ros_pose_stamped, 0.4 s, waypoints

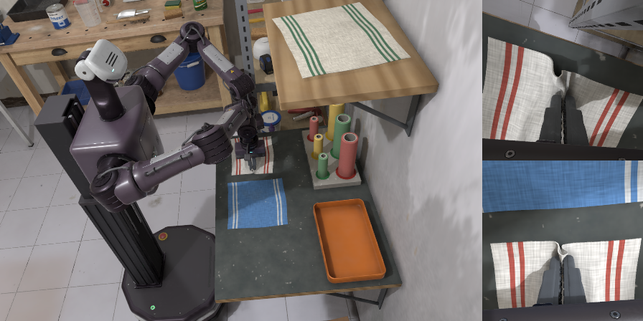R 442 113 16, 0 0 -100, -100 -1 0, 2. L 442 255 16, 0 0 -100, 97 25 0, 3. Base. Camera 509 -890 1114, -7 69 -72, 99 -2 -12
right_pose: {position: {x: 0.4415, y: 0.1127, z: 0.0160}, orientation: {x: -0.711, y: 0.703, z: 0.001, w: 0.000}}
right_gripper: {position: 0.0023}
left_pose: {position: {x: 0.4423, y: 0.2547, z: 0.0157}, orientation: {x: 0.613, y: 0.790, z: -0.001, w: 0.002}}
left_gripper: {position: 0.0025}
base: {forward: 0.0000, left: 0.0000, turn_left: 0.000}

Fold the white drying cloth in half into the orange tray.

right_pose: {position: {x: 0.4402, y: 0.1114, z: 0.0512}, orientation: {x: -0.711, y: 0.703, z: 0.000, w: -0.001}}
right_gripper: {position: 0.0000}
left_pose: {position: {x: 0.4411, y: 0.2541, z: 0.0497}, orientation: {x: 0.613, y: 0.790, z: 0.000, w: 0.002}}
left_gripper: {position: 0.0000}
